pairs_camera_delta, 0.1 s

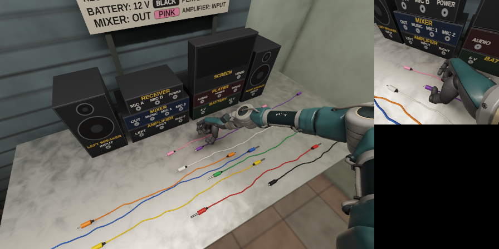R 66 60 736, -44 79 43, -55 -62 56, 22, tips 16 20 107, 17 71 107, 6 44 75, -10 40 66, -21 39 60. Base. Camera 650, 0 -67 -74

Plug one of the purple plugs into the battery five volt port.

position x=-1 y=+5 z=+13 rotation rx=+0.2 ry=+0.1 rz=+0.1 grip=-2 thumb thumb_x=+0 thumb_y=+2 thumb_z=+0 index index_x=+0 index_y=-1 index_z=+0 middle middle_x=+0 middle_y=-1 middle_z=+1 ring ring_x=+0 ring_y=+0 ring_z=+1 little little_x=+0 little_y=+0 little_z=+0 | base forward=+0 left=+0 turn_left=+0.0
